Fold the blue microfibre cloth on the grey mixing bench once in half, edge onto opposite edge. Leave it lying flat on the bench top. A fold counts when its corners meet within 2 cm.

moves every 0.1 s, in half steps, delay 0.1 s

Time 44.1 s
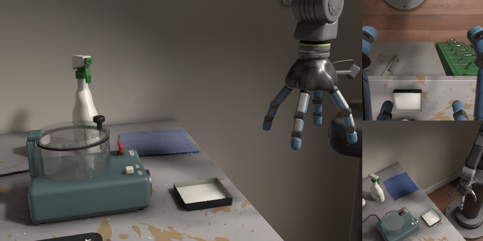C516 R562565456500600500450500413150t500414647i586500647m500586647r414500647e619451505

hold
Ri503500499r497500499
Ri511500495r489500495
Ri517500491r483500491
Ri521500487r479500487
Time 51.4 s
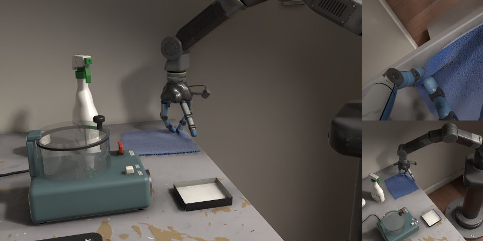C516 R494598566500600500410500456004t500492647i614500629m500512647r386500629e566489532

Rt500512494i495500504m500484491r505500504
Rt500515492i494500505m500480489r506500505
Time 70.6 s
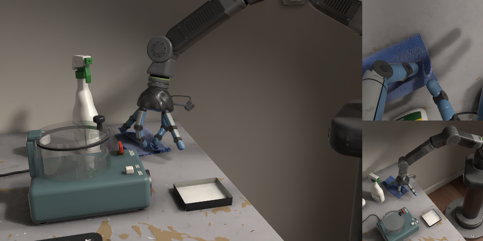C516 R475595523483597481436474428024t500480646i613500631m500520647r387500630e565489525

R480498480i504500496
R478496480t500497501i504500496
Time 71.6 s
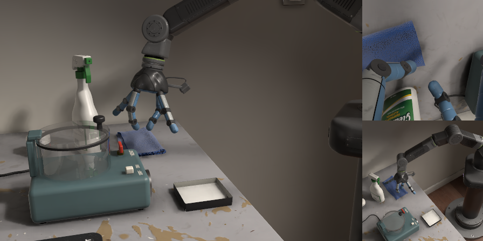C516 R473579518482596480436473428030t500477647i610500633m500523646r386500629e567485522

R577412522t500491500m500508501
R587422525500500500500t500486500m500514500
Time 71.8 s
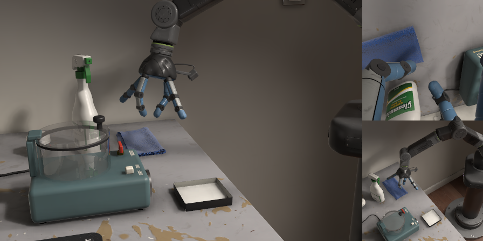C516 R477572520481596480437473428031t500476647i610500633m500524646r386500629e573476523

R596434529t500484500i504500496m500517500
R600442530
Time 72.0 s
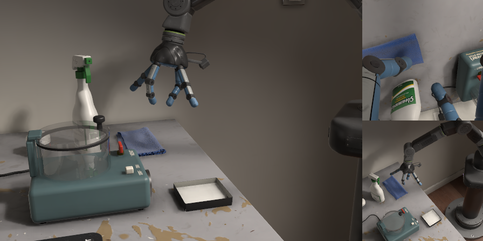C516 R487563522480596481437472428051t500466647i610500633m500532647r386500629e581469523

R603450531
R603456531
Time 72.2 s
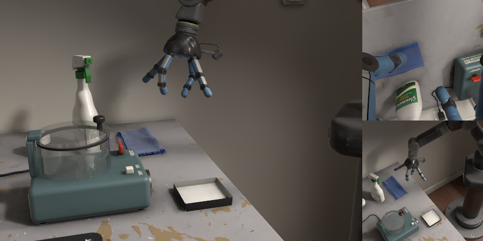C516 R496558525480596480437472428067t500458647i610500633m500541647r386500629e589463524

R588466527t500499500i504500496
R567476520
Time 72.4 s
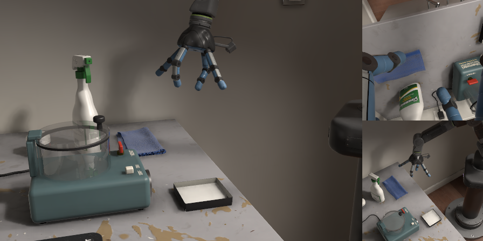C516 R503555527480596480437472428069t500458647i610500633m500542647r386500629e597458524

R536488512
hold
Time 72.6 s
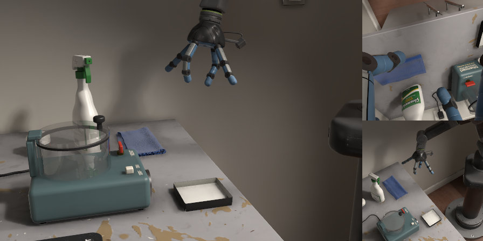C516 R509553529480596480437472428069t500457647i610500633m500543647r386500629e604455524

R504500501501500498500
Ri504500496
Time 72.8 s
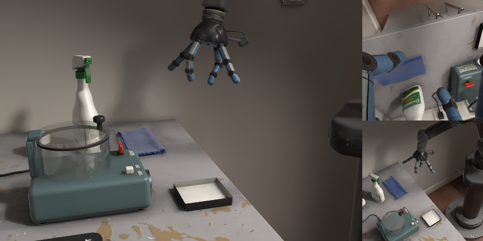C516 R511552530480596480437472428070t500457647i610500634m500543647r386500629e605454524

R500500500
hold
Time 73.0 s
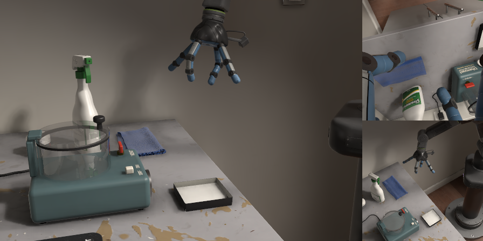C516 R511552530481596481437473428070t500457647i609500634m500543647r386500629e605454524

hold
hold
Ri504500497
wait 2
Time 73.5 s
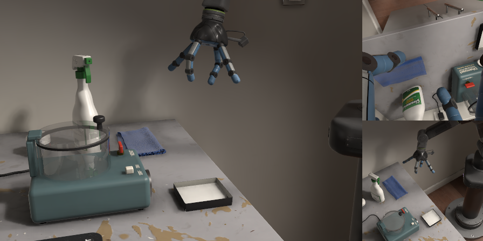C516 R511552530481596481437473428070t500457647i609500634m500543647r386500629e605454524

Ri504500496
hold
Ri504500497
Ri503500498
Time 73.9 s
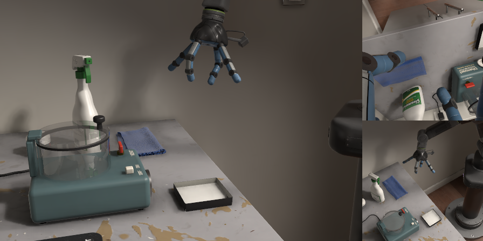C516 R511552530481596481437473428070t500457647i611500632m500543647r386500629e605454524

Ri504500497
Ri501500499
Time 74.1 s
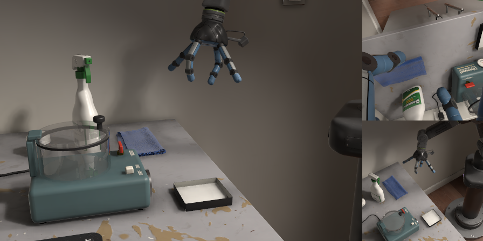C516 R511552530481596481437473428070t500457647i614500630m500543647r386500629e605454524

hold
hold
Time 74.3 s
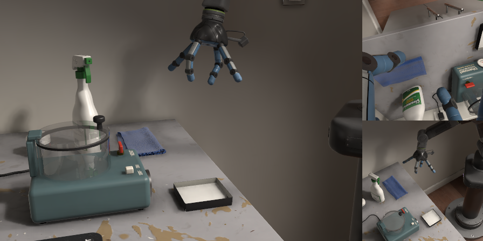C516 R511552530481596481437473428070t500457647i614500630m500543647r386500629e605454524

done
